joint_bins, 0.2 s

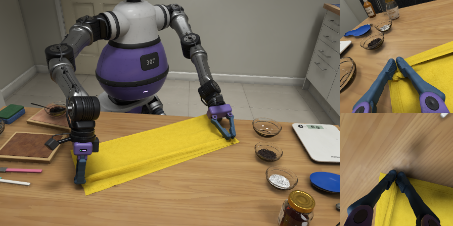R joints 85 47 -90 38 75 -72 -75, 638 -617 774, 18 -29 -94, -91 31 -27, 2. L joints 77 -22 -113 11 -122 15 51, 782 -110 774, 84 -34 -42, -38 -93 0, 2. Torso joints 82. Camera 1231 -802 1356, -64 56 -53, 65 76 2

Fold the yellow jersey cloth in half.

128 128 128 128 128 128 128 77 128 128 128 128 128 128 128 76 128
